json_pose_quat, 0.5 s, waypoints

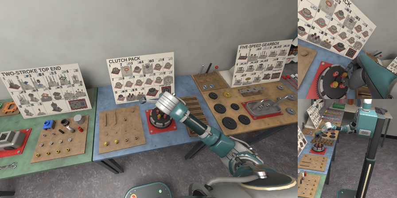R 496 -162 929, 1 0 -100, 95 -32 1, 10, tips 15 29 124, 15 65 126, 7 43 74, -10 41 65, -22 39 59. Base. Head -11 53. Camera 126 -18 1527, 59 -11 -80, -19 -98 0
{"arm": {"position": [0.496, -0.162, 0.929], "rotation": [0.004, 0.812, 0.583, 0.002], "gripper": 0.010, "thumb": [0.015, 0.029, 0.124], "index": [0.015, 0.065, 0.126], "middle": [0.007, 0.043, 0.074], "ring": [-0.010, 0.041, 0.065], "little": [-0.022, 0.039, 0.059]}, "base": [0.000, 0.000, 0.000], "head": [-0.192, 0.924]}

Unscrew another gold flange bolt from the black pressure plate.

{"arm": {"position": [0.503, -0.180, 0.921], "rotation": [0.004, 0.838, 0.546, 0.001], "gripper": 0.011, "thumb": [0.015, 0.028, 0.124], "index": [0.015, 0.065, 0.125], "middle": [0.006, 0.043, 0.073]}}
